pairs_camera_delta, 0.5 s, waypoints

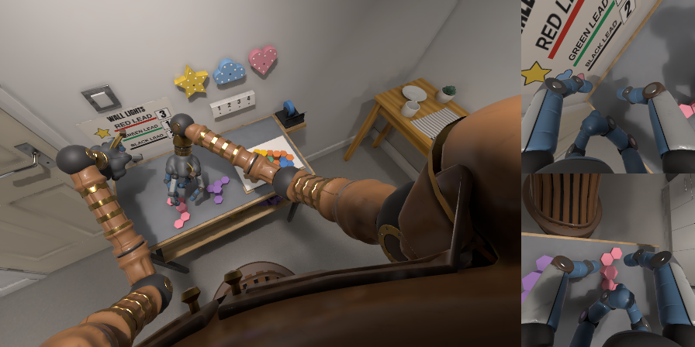R -305 86 871, -13 89 44, -97 -21 13, 50, tips 0 -35 179, 52 0 179, 0 35 179, 26 0 113. L -534 -44 858, -16 -3 99, 96 -25 15, 50, tips 0 35 179, 52 0 179, 0 -35 179, 26 0 113. Base. Camera 915, 0 -50 -87

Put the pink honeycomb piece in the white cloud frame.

R: position x=-32 y=+34 z=+19 rotation rx=+0.3 ry=-5.9 rz=-9.3 grip=+1 thumb thumb_x=+0 thumb_y=+0 thumb_z=+0 index index_x=+1 index_y=+0 index_z=+1 middle middle_x=+0 middle_y=+0 middle_z=+0 ring ring_x=+0 ring_y=+0 ring_z=+1 | L: rotation rx=+0.1 ry=+0.3 rz=+0.4 grip=+1 index index_x=+0 index_y=+0 index_z=+0 middle middle_x=+0 middle_y=+0 middle_z=+0 ring ring_x=+0 ring_y=+0 ring_z=+0 | base forward=+0 left=+0 turn_left=+0.0
